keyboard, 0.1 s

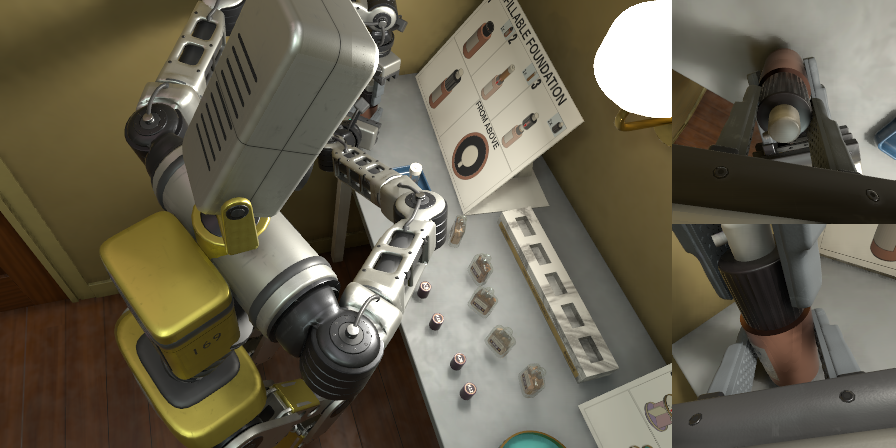R 122 905 916, 40 26 88, 91 0 -41, 44. L 119 851 912, 0 100 0, 61 0 -79, 38. Base. Camera 943, 5 83 55, 100 -5 0

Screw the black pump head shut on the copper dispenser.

R> x9 L> e1 x37
